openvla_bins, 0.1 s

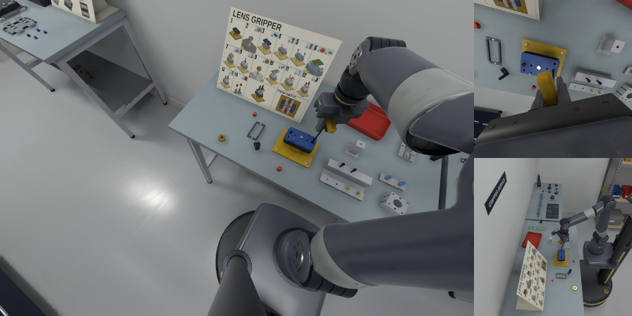R 266 -94 541, 0 43 90, 100 1 0, 17. Base. Head 30 64. Camera 611, 0 -44 -90

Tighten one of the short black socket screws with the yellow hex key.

128 128 128 129 148 167 0 128 128 128 128 128
